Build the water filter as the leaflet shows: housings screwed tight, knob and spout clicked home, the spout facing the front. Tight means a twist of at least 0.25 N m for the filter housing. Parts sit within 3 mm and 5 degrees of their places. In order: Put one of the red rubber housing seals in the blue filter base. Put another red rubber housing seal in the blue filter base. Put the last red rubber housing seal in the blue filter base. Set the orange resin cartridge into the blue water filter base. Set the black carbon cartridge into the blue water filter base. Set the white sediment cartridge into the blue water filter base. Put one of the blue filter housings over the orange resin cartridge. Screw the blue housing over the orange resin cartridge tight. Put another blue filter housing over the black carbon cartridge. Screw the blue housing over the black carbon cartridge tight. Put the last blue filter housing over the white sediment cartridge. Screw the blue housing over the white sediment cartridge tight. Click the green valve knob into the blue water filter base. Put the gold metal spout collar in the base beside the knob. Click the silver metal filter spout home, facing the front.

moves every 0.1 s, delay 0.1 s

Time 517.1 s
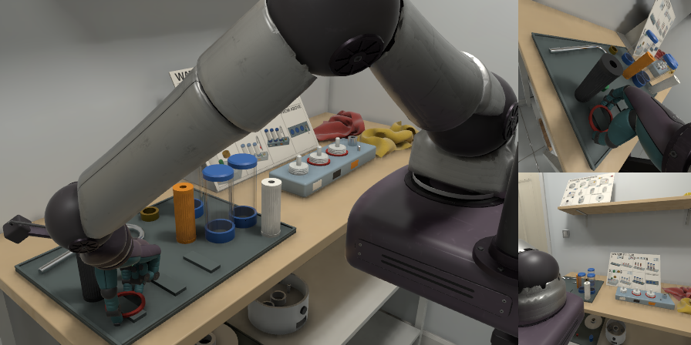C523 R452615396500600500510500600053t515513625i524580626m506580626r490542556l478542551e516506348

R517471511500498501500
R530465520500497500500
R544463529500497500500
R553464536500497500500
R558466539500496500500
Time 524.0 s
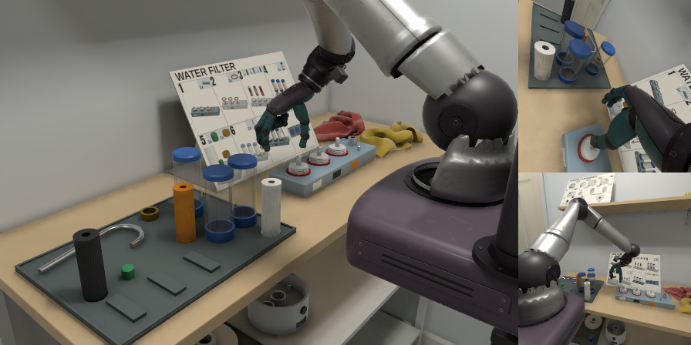C523 R514588501500600501402500478069t515505624i524588625m506589626r490540562l478540557e518487444

R458462453499477500500r500500502l501500501
R457466451500476500500r500500502l501500501
R455472449500476500500r500500502
R454478448500476500500r500500502l500499501
R453486447500476500500
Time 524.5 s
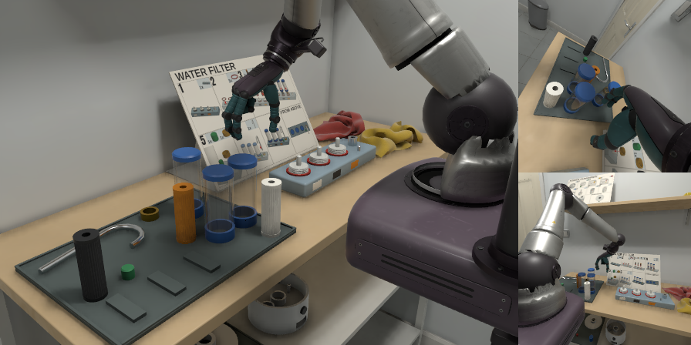C523 R498574482500600500414500449069t515505624i524588625m506589626r490540565l479540559e519477426

R453493447500476500500
R452501446499476500500
R452507446499477500500e487506476
R453513447499478500500e483510479
R457519450500480500500e480514481
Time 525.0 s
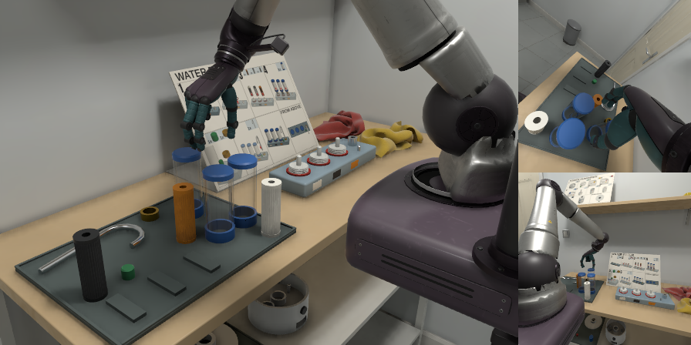C523 R479573461500600500434500425069t515505624i524588625m506589626r490540566l478539560e518475415

R466526460500484501500
R477530472500488501500
R487524485
R495514493
hold
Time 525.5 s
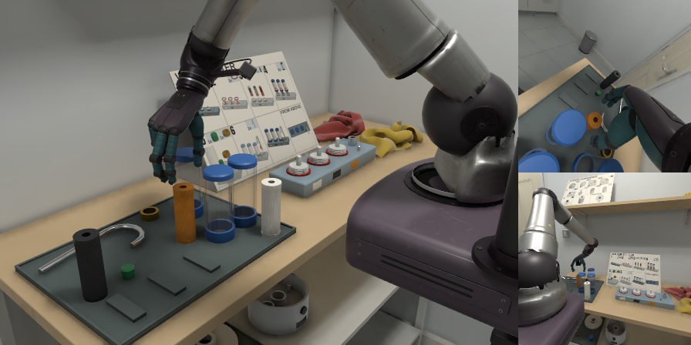C523 R467583448500600500449500414069t515505624i524588625m506589626r490540566l478539560e511481410

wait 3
R501499500
hold
hold
R502499501
hold
R502499501
hold
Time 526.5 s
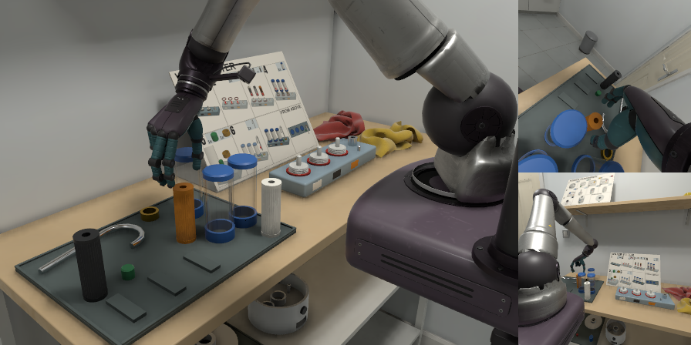C523 R467584448500600500450500414069t515505624i524588625m506589626r490540566l478539560e510482410

hold
R501510500t500506500i500490500m500490500
R501521500
R501529500t500505500i500495500m500495500
R502529500t500505500i500498500m500497500
R502520500
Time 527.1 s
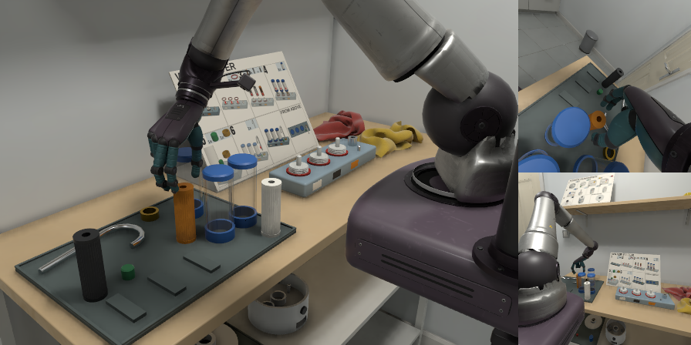C523 R467588448500600500450500414055t515510624i524579626m506580626r490540566l478539560e508484411

Rt500501500i500499500m500499500
Rt500504500i500497500m500497499r500500499l501500499
Rt499500500i500499500m500500499r499500500l501500500
Rt500502500r499500500
Ri500501500m500501500r500500501
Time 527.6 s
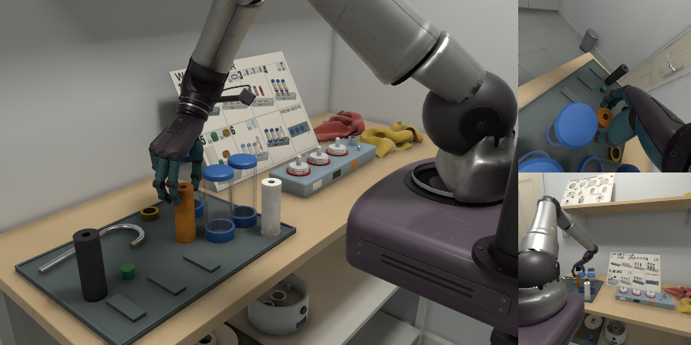C523 R467594448500600500450500414048t515514624i524577626m506578625r490540566l479539559e506486412

Rt500505500i500495500m500496501
Rt500505500
Rt500505500i500494500m500495500
Rt500504500i500494500m500494500
Rt500504500i500494500m500494500
Rt500504500i500497500m500495500
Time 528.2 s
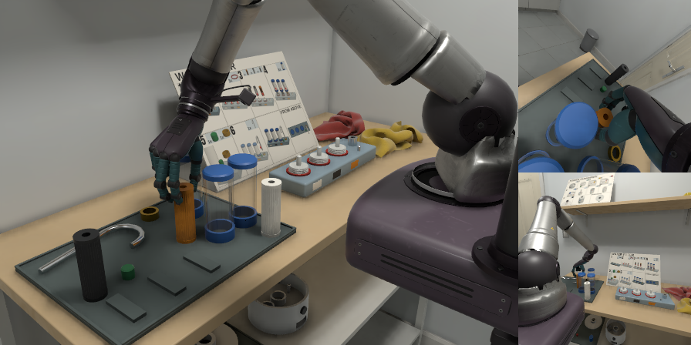C523 R467594448500600500450500414036t515521624i524571626m506572625r490540566l479539560e506486412

R501498500t500499500i500500499m500494500
R501490502t500505499i500496499m500498499r500500499
R500478504t501513497i499492498m500495497r500500497l500500498
R498461506t501517496i499492498m500495497
R498447509t501515497r500500497l501500497
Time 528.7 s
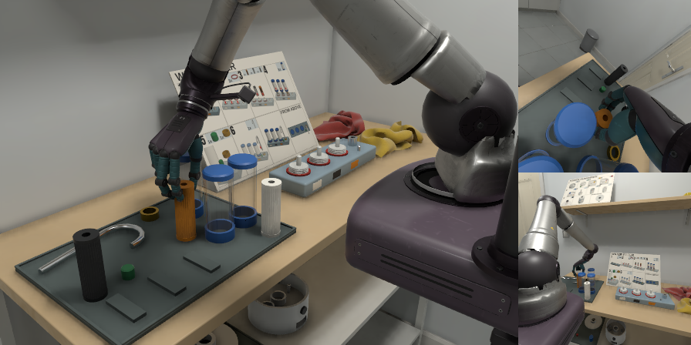C523 R467592448500600500450500414032t515521624i524568625m506568625r490540565l479539559e507486412

R499437512t501516497i499491498m500493498r500500497
R501431516t502517496i499490498m500492498r500500497l501501497
R506430520500501499500t502519495m500491497r500500497
R513431526t502520495i498489497r500500497l500500498
R524440533500503499500r500501497l500500498
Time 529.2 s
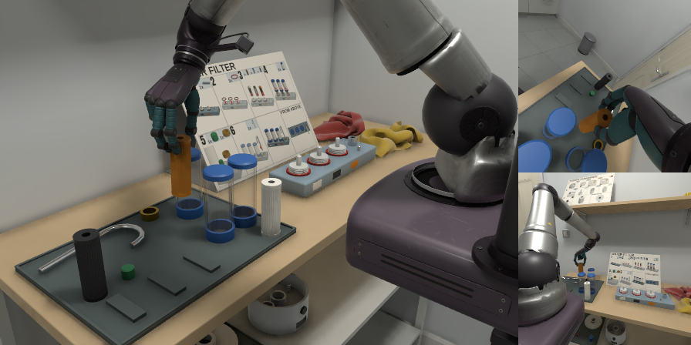C523 R466569453500600500450500414030t515522624i525568625m506568625r490540561l479540555e515477411

R535452540500504500500l500500498
R545471544499505500500
R552487547499506500500r500501498l500501499
R556500548500508500500
R557507549500510500500
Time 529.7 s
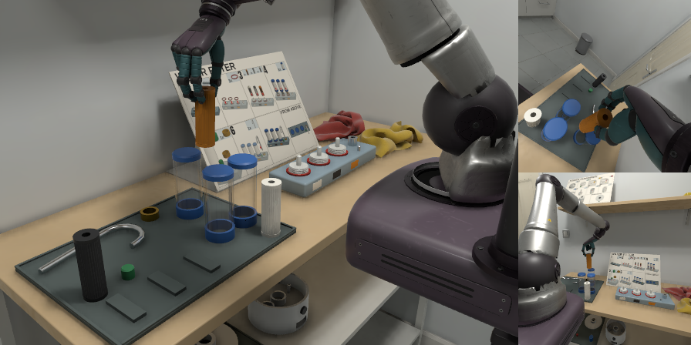C523 R478552468500600500445500416030t515523624i524567625m506568625r490541557l479540552e522473416

R557510549500512500500r499501499l500501499
R556511550500514500500
R555511551500516500500
R554511552500518500500
R554511552500519500500
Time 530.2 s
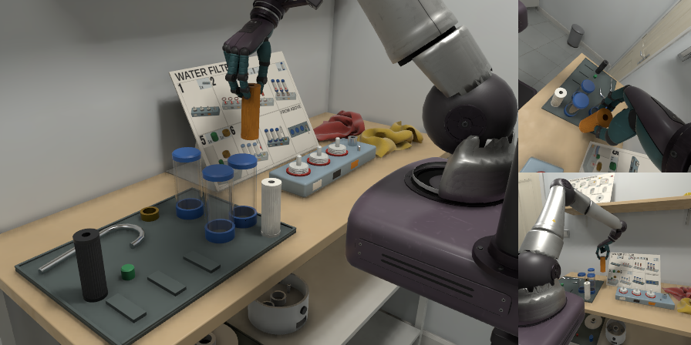C523 R499555487500600500432500426030t515523624i524567625m506568625r490542556l478542551e523475429

R553511553500520500500
R553511553501521499500e507519542
R553511554501523499500
R552511553501523499500
R552511553501524500500
